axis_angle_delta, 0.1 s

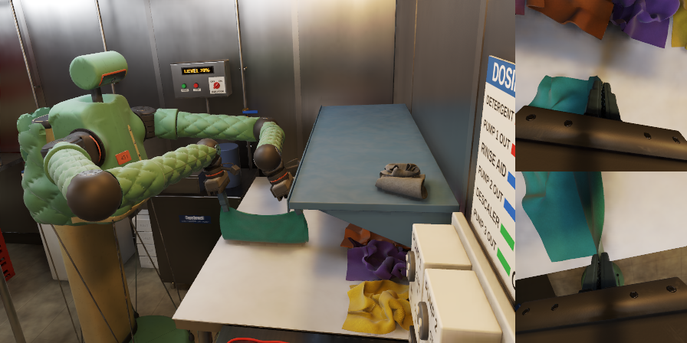R 583 -116 1040, 21 2 -98, 7 -100 0, 2. L 834 -100 1038, 45 3 -89, 6 -100 0, 3. Base. Camera 1104 -1337 1646, -29 89 -34, 96 28 -8

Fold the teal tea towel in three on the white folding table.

right position: -0.1 1.5 -0.4; rotation: -0.69 0.70 0.16 0.4; gripper: 0.0
left position: -0.1 1.2 -0.5; gripper: 0.6
